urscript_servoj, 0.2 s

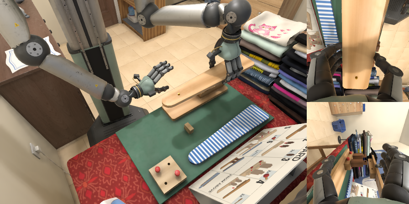R joints 29 -4 -110 42 14 46 40, 275 271 121, -18 98 -5, -1 5 100, 119, tips 0 -69 145, 23 67 147, 0 67 147, -23 67 147. L joints 6 1 30 104 -7 -110 -16, 444 426 220, 0 0 -100, -99 -13 0, 75, tips 0 48 145, 23 -43 147, 0 -44 147, -23 -45 146. Torso joints 940. Camera 868 -22 730, -61 22 -76, 41 91 -6
servoj([0.5108, -0.0632, -1.9250, 0.7270, 0.2530, 0.8077, 0.7011]) # right
rq_move(15) # right
set_thumb([0.000, -0.069, 0.145]) # right
set_index([0.023, 0.067, 0.147]) # right
set_middle([0.000, 0.067, 0.147]) # right
set_ring([-0.023, 0.067, 0.147]) # right
servoj([0.1116, 0.0185, 0.5157, 1.8081, -0.1148, -1.9149, -0.2812]) # left
rq_move(104) # left
set_thumb([0.000, 0.048, 0.145]) # left
set_index([0.023, -0.043, 0.147]) # left
set_middle([0.000, -0.044, 0.147]) # left
set_ring([-0.023, -0.045, 0.146]) # left
set_torso([0.940])

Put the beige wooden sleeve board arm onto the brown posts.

rq_move(14) # right
set_index([0.023, 0.067, 0.146]) # right
set_middle([0.000, 0.067, 0.146]) # right
set_ring([-0.023, 0.067, 0.146]) # right
servoj([0.0952, -0.0030, 0.5421, 1.8456, -0.1169, -1.9365, -0.3048]) # left
rq_move(134) # left
set_thumb([0.000, 0.024, 0.142]) # left
set_index([0.023, -0.029, 0.146]) # left
set_middle([0.000, -0.029, 0.146]) # left
set_ring([-0.023, -0.032, 0.146]) # left
